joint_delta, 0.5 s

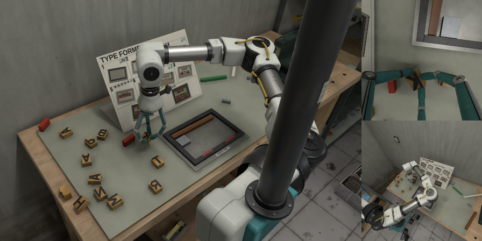R joints 103 40 -95 101 -83 90 85, 498 -103 79, 0 0 -100, -91 41 0, 23, tips 0 -24 198, 3 2 197, -22 12 199. Torso joints 312. Base. Camera -118 355 854, 53 -52 -67, -66 -75 5

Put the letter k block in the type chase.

R496611512565491518226485t500508498i496498498m511490496 B500500500
